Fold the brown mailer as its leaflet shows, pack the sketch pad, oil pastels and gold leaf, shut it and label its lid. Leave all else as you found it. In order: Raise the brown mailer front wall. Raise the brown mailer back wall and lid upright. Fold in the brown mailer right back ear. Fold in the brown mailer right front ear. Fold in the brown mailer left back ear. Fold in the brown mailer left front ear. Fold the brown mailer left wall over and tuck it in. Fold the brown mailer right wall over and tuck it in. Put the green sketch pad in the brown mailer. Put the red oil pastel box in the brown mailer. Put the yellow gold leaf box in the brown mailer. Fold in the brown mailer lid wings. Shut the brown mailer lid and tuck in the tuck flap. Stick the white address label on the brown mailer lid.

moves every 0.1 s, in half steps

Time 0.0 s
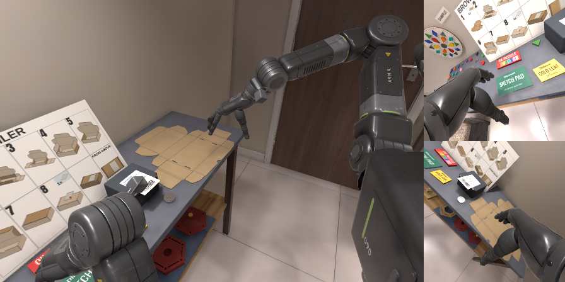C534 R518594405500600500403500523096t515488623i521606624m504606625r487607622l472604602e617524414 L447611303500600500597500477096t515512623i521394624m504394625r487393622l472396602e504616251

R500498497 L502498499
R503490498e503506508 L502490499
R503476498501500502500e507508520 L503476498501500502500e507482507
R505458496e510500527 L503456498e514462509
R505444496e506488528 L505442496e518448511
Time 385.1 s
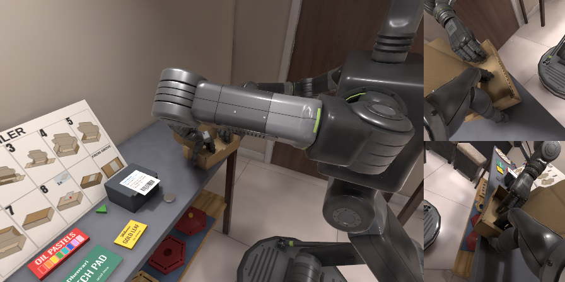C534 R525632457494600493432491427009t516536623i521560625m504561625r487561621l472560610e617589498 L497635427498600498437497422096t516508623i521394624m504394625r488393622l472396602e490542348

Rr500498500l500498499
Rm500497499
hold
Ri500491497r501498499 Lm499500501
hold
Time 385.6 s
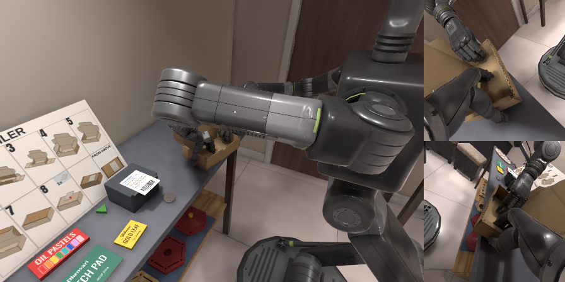C534 R525632457494600493433491427009t516536623i521560625m504561625r488560621l472559609e617589498 L497635427498600498437497422096t516508623i521394624m504394625r488393622l472396602e490542348

hold
Ri499492497r500499500
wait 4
Rr500498499
hold
hold
Rm500498499r500499500
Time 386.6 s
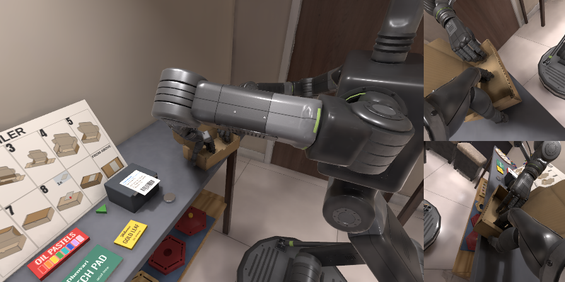C534 R525632457494600493433491427008t516537623i521559625m504560625r488560621l472559609e617589498 L497635427498600498437497422096t516508623i521394624m504394625r488393622l472396602e490542348

Lm499499500
hold
Rr500498499
hold
hold
Rr500499500
hold
hold
Rr500498499 Lm500499501
hold
Ri500493498
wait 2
Lm499499501
hold
Rt502523490i499491497m500497499l500498500
hold
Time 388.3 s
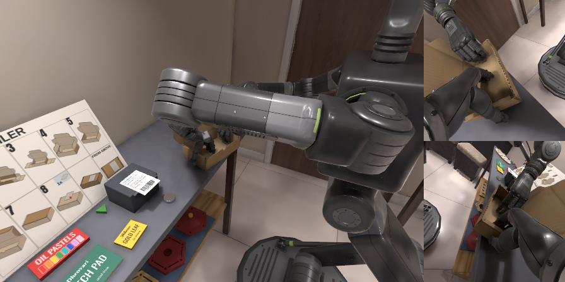C534 R525632457494600493433491427006t516537623i521558625m504559624r487560620l472559609e617589498 L497635427498600498437497422096t516508623i521394624m504394625r488393622l472396602e490542348

R499494496
Rt503527487i499489496m500496499r501498500l501496499
R498492494502500499500t503529486
Rt503529486i500488496m500496499
R497490492r500498499
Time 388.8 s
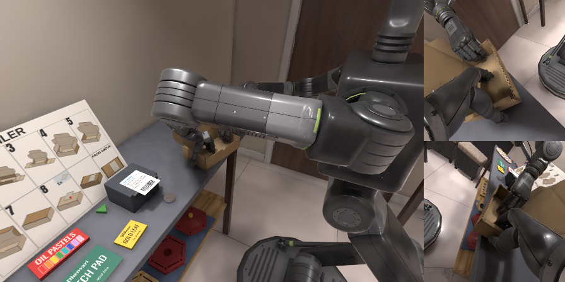C534 R525632457495600494433492426004t516539623i521557625m504558624r488559621l472558609e616589498 L497635427498600498437497422096t515508623i521394624m504394625r488393622l472396602e490542348

R495490494t503529485l501496499
R495488494502500499500t503530485 Lm499498501
hold
Lt501500500
Lm499497500
hold
